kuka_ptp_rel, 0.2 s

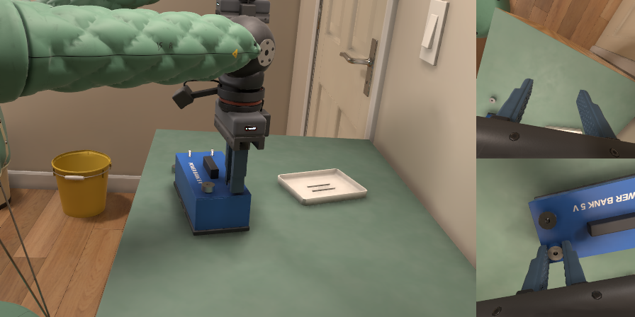R joints -46 117 52 113 108 -85 -149, 679 -403 83, 0 0 -100, -20 98 0, 19. L joints 112 30 -89 101 -69 98 -7, 716 19 203, -1 0 -100, 98 20 -1, 60. Torso joints 455. Camera 598 -1126 416, 11 92 -38, 99 -9 7

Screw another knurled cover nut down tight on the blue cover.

R: PTP_REL {A1 0.97, A2 0.44, A3 -1.36, A4 -0.15, A5 0.40, A6 0.64, A7 11.72}
R: GRIP(13.2)
